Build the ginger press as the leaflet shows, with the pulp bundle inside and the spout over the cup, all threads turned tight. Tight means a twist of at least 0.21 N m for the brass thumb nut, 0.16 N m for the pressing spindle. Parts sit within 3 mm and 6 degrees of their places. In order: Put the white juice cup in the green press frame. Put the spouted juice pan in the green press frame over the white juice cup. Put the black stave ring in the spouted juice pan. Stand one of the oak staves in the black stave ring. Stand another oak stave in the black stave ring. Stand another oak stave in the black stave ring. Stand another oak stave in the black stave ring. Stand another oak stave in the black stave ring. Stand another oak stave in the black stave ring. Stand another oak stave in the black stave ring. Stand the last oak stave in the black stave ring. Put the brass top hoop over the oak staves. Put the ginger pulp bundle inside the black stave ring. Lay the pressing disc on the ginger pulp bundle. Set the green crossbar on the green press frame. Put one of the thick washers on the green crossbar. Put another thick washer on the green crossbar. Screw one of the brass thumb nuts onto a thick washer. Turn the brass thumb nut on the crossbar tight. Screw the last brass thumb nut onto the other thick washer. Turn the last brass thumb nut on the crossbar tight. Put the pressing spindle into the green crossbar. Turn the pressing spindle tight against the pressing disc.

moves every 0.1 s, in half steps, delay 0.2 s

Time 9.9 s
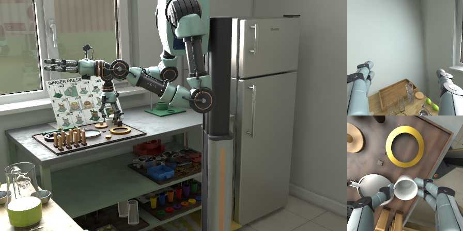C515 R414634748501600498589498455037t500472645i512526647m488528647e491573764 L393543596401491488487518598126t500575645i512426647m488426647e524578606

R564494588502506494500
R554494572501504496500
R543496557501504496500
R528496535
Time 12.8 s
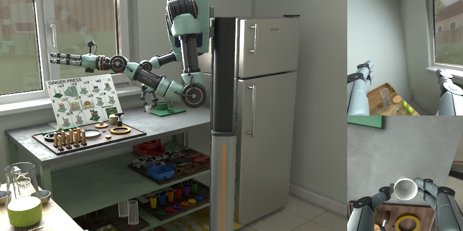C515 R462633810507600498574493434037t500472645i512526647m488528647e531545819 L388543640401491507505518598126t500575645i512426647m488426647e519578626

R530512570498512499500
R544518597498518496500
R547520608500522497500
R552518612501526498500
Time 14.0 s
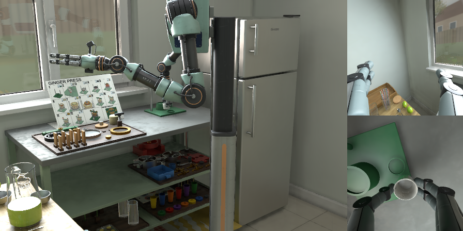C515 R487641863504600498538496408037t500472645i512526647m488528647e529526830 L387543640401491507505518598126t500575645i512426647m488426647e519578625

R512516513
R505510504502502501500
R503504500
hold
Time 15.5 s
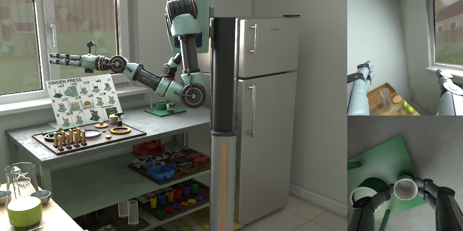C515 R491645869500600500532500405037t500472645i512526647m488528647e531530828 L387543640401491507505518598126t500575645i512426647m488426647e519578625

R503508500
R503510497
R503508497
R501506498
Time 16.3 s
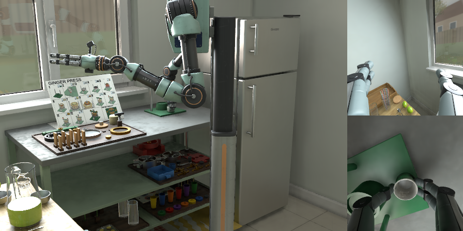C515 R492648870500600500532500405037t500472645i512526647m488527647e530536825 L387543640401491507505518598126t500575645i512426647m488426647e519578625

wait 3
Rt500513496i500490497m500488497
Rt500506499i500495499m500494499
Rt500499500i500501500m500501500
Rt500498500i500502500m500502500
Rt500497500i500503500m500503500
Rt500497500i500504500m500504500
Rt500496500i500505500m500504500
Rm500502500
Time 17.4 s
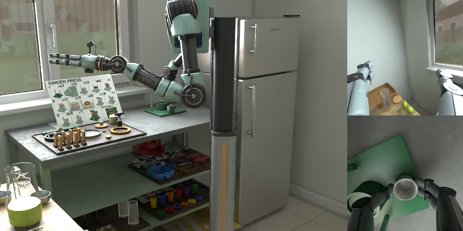C515 R492648870500600500532500405042t500470645i512529647m488530647e530536825 L387543640401491507505518598126t500575645i512426647m488426647e519578625

Rt500499500i500501500
R501480498t500492500i500508500m500508500
R501456498t500483500i500516500m500516500
R496446499498502499500t500476500i500524500m500523500
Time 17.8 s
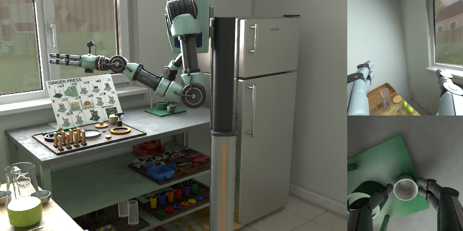C515 R492648870500600500531500405049t500467645i512533647m488533647e530536825 L387543640401491507505518598126t500575645i512426647m488426647e519578625

R488454495494504495500t500475500i500527500m500527500
R475468489491510492500t500472499i500523500m500527499
R462478483489518488500t500481500i500515500m500519499
R443480465492526488500t500489499i500511499
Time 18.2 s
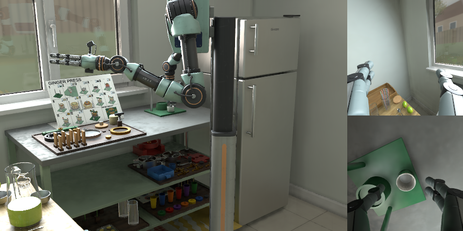C515 R491640870501600499530498405094t500444646i512555647m488555648e529525830 L388543640401491507505518598126t500575645i512426647m488426647e519578625

R427478441496534489500t500498500
R417478419499538492500
R411480407501540496500
R408482401503542497500
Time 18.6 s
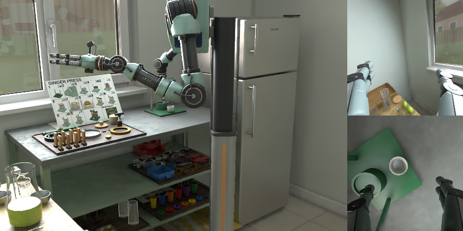C515 R480636863508599492513491401126t500425645i512573647m488574646e525528830 L387543640401492507505518598126t500575645i512426647m488426647e519578625

R408484401504542498500
R408486401503542500500
R411486398504542501500
R410486395503544503500
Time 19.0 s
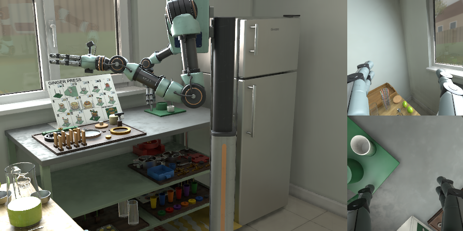C515 R461633844509599492484493402126t500425646i512574646m488574646e522537826 L387543640401492507505518598126t500575645i512426647m488426647e519578625

R413484395503544503500
R415484396504546501500
R414486394504548501500
R414488391504550501500
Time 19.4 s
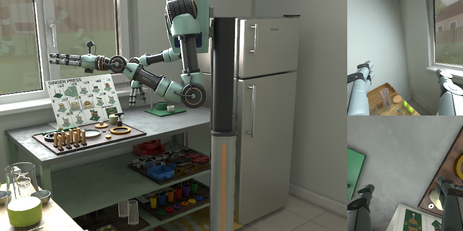C515 R445630826506599492459495409126t500425646i512574646m488574646e515552816 L387543640401492507505518598126t500575645i512426647m488426647e519578625

R417490393503548500500
R419492392503548500500
R419494392503550500500
R420496390504550501500
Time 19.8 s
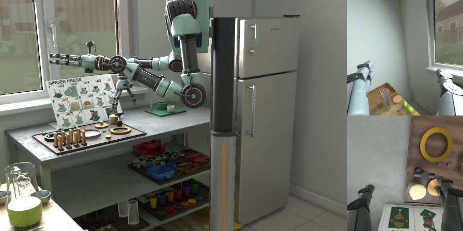C515 R424628802503600493427497431126t500425646i512574646m488574646e502567797 L387543640401492507505518598126t500575645i512426647m488426647e519578625

R418498389506552500500
R423500390504550498500
R420500388504552501500
R423504390504550501500
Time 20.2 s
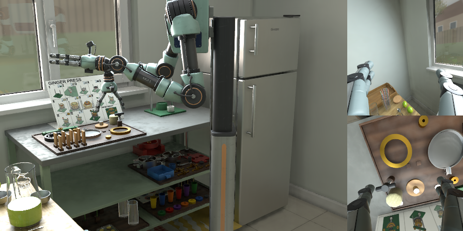C515 R407627780501600495408499461126t500425646i512574646m488574646e486572775 L387543639401492507505518598126t500575645i512426647m488426647e519578626

R424510394506550502500
R437522410504544501500
R458534438504530501500
R477530465502518501500
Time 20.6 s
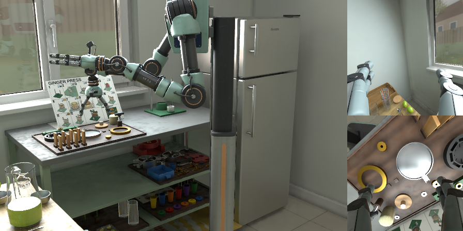C515 R390629757500600498400500496126t500425646i512574646m488574646e470567756 L387543639401492507505518598126t500575645i512426647m488426647e519578625

R493514486
R501502498500502503500
hold
R504498501
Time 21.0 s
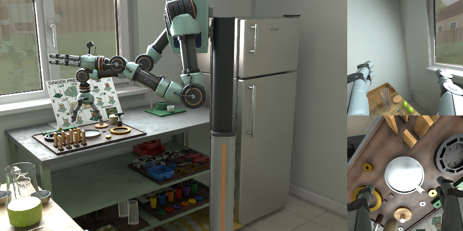C515 R384634748500600500401500512126t500425646i512574646m488574646e462562750 L387543639401492507505518598126t500575645i512426647m488426647e519578625

hold
hold
hold
R503498503
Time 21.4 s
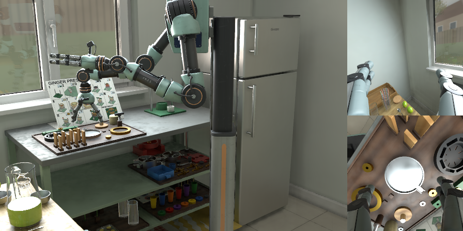C515 R384634748500600500401500512126t500425646i512574646m488574646e463562750 L387543639401491507505518598126t500575645i512426647m488426647e519578625

R502498504
R502500504
hold
hold
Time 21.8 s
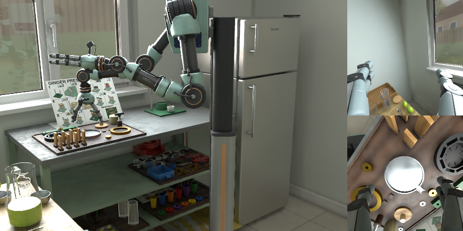C515 R384634748500600500401500512126t500425646i512574646m488574646e463562750 L387543639401491507505518598126t500575645i512426647m488426647e519578625

hold
L503500500
R503508500e497508500 L503510500e497512500
R503526500e497526500 L503526500e497530500
R503542500e496538502 L502540501e499542502
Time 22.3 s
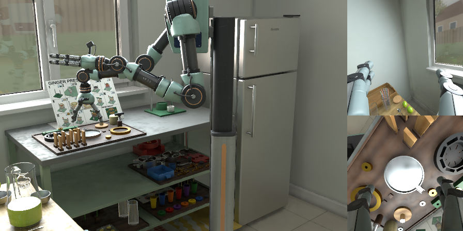C515 R384635749500600500401500512126t500425646i512574646m488574646e463562750 L387544639401491507505518598126t500575645i512426647m488426647e519578625

R502546501e494540500 L502546501e499544502
R502542501e496538502 L502542501e499542502
R502530501e497538500 L503530500e496540499
R503514500e498524499 Le494526498
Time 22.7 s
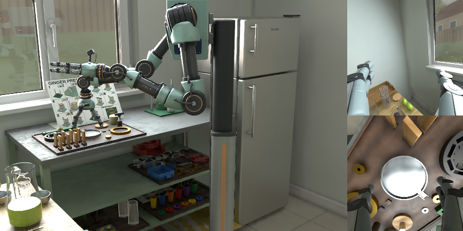C515 R384644749500600500401500512126t500425646i512574646m488574646e463569750 L387552639401492507505518598126t500575645i512426647m488426647e519584625

hold
L504498501
hold
hold
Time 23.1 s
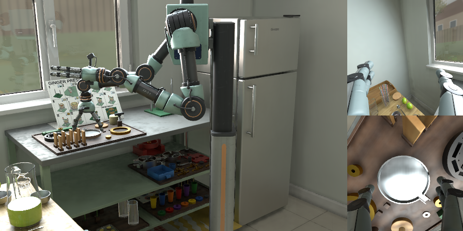C515 R384646749500600500401500512126t500425646i512574646m488574646e463574750 L387555639401491507505518598126t500575645i512426647m488426647e519590625

R504512501
R506526500498500499500
R506530500
R503522500
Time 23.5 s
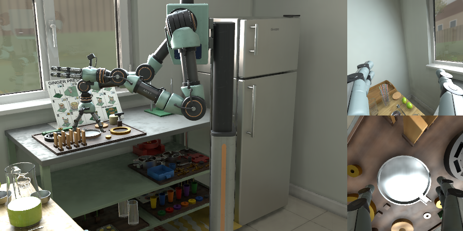C515 R384647748500600500401500512126t500425646i512574646m488574646e463574750 L387555639401491507505518598126t500575645i512426647m488426647e519589625

R503512500
R503504500
hold
Rt500504500i500495500m500495500
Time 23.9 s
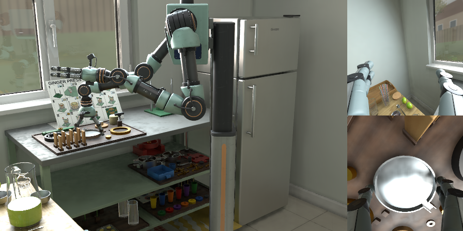C515 R385653748500600500401500512126t500425646i512574646m488574646e461573751 L387555639401492507505518598126t500575645i512426647m488426647e519589625

Rt500505500i500494500
Rt500505500i500495500m500495500
Rt500501500i500499500m500499500
Rt500507503i500494503m500494503
Rt500515505i500488504m500488504
Rt500520505i500485504m500484504
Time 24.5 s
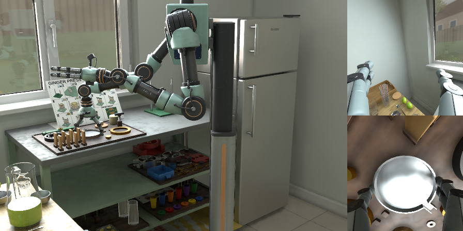C515 R385653748500600500401500512125t500428645i512570646m488570646e462573751 L387555639401492507505518598126t500575645i512426647m488426647e519589625

hold
Ri500485503
hold
Rt500519504
R502498501
R502486501
R503470503
R504446511500504500500
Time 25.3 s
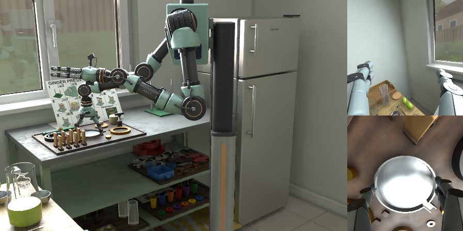C515 R385653748500600500401500512121t500430646i512568647m488569647e461573751 L387555639401492507505518598126t500575645i512426647m488426647e519589625

R509426523500510500500
R519420555498524499500
R531422587498536499500
R539436614500544497500
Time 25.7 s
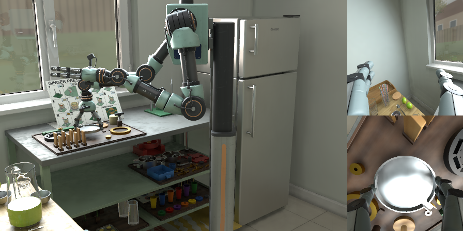C515 R385644750501600500401501515121t500430647i512568647m488569647e464575751 L387555639401492507505518598126t500575645i512426647m488426647e519589625

R544452621500546497500
R546462628500546497500
R548468627501546498500
R550470626504546498500
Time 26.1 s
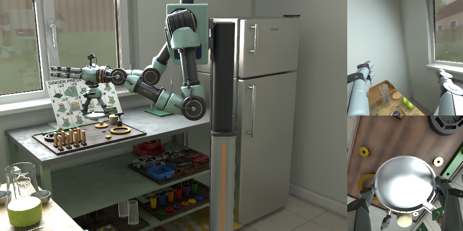C515 R392631771501600499409502542121t500430647i512568647m488569647e471579765 L387555639401491507505518598126t500575645i512426647m488426647e519589625

R552472628504546498500
R555474627503546500500
R556476626504546501500
R559476626504546501500
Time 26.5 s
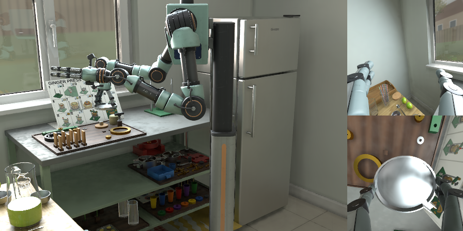C515 R402625797502600500427502569121t500430647i512568647m488569647e479578786 L387555640401491507505518598126t500575645i512426647m488426647e519589625

R559476623504546501500
R558476620506546502500 L503498497
R557476622506548502500
R556478626506554505500
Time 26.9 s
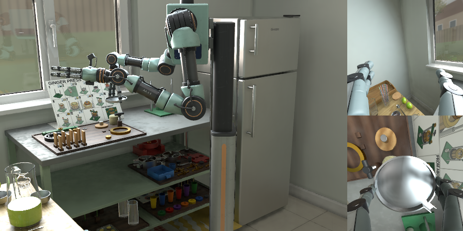C515 R413621823502600502454499589121t500430647i512568647m488569647e491569807 L387555640401491507505518598126t500575645i512426647m488426647e519589625

R552482625508558506500
R549484631508564509500
R545484627507568511500
R546488628507578514500
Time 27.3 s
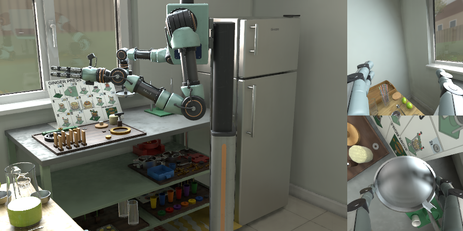C515 R424618849500600505490495599121t500430647i512568647m488569647e500556821 L387555640401491507505518598126t500575645i512426647m488426647e519589625

R547492618506584515500
R555496609504592517500
R558498593501594517500
R563502577498592514500
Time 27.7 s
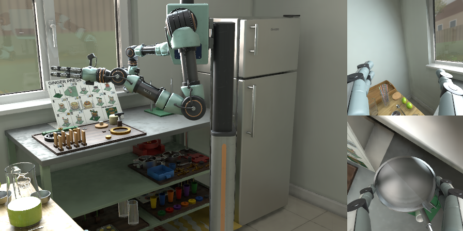C515 R432617872496599510536492593121t500430647i512568647m488569647e503547827 L387555640401492507505518598126t500575645i512426647m488426647e519589625

R569504567497596513500
R572512551495594512500
R577518539494592510500
R584530524492586509500
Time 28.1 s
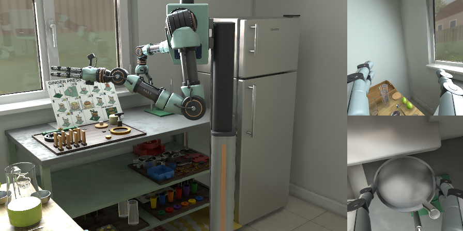C515 R446618893493599513590501543121t500430647i512568647m488569647e504542829 L387555640401491507505518598126t500575645i512426647m488426647e519589625

R586538507490574505500
R585548486488552498500
R578552469487528494500
R563548456488498492500
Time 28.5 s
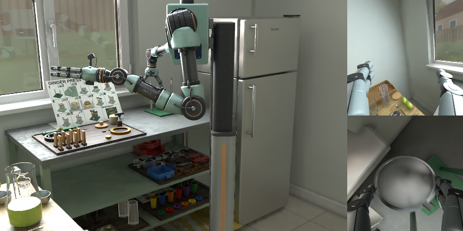C515 R459623899494599512599507490121t500430647i512568647m488569647e509541830 L387555640401492507505518598126t500575645i512426647m488426647e519589625

R549536455490480494500
R534528460491474495500
R518522473494478498500
R507514485
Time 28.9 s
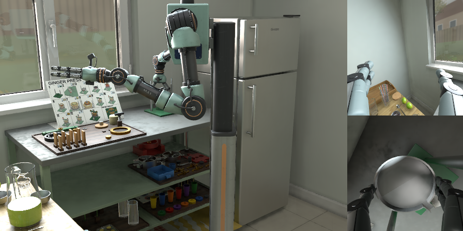C515 R475635892499600503598502478121t500430647i512568647m488569647e515542830 L387555640401491507505518598126t500575645i512426647m488426647e519589625

hold
hold
hold
R503494497
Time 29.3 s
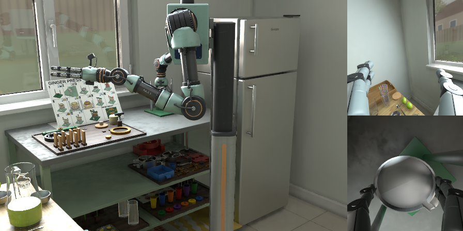C515 R477639889500600500599500488121t500430647i512568647m488569647e516544829 L387555640401492507505518598126t500575645i512426647m488426647e519590625

hold
R503496497
R504502495499500502500
R504506493
R504508495
R503506497502498501500
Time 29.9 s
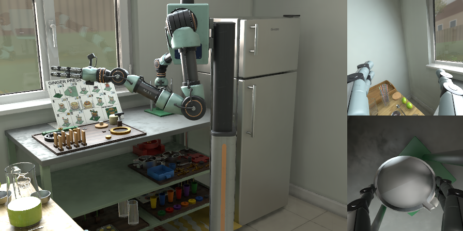C515 R477639889500600500599500488121t500430647i512568647m488569647e516544829 L387555640401492507505518598126t500575645i512426647m488426647e519589625

R503504497
R503502497
hold
hold
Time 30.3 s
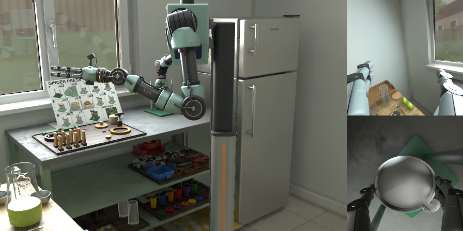C515 R477642888499600500599501489121t500430647i512568647m488569647e515546828 L387555640401492507505518598126t500575645i512426647m488426647e519589625

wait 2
R501496496
R502494494
R502494494
hold
